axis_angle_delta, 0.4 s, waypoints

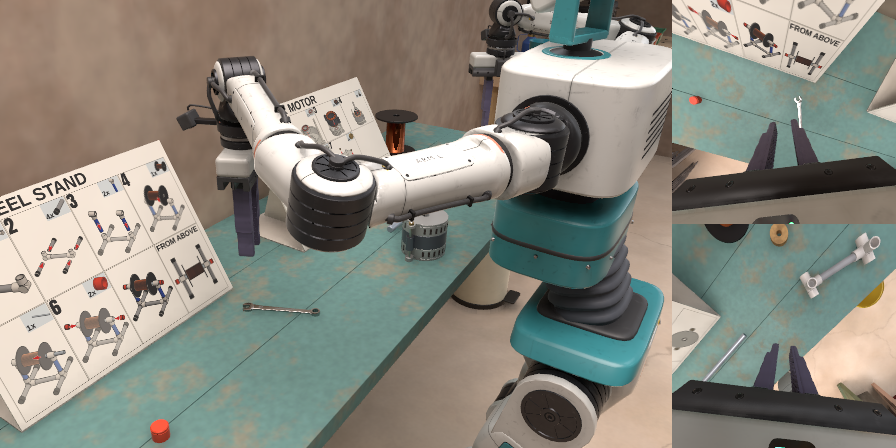R 331 -380 178, 0 0 -100, -80 -60 0, 20. L 418 391 161, 1 0 -100, 48 -88 0, 26. Base. Camera -172 991 618, 51 -73 -45, -82 -58 0

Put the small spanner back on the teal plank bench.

right position: 0.0 0.0 0.0
left position: 0.2 0.9 1.7; rotation: -0.07 0.84 0.54 0.6
base: 0.0 0.0 0.0
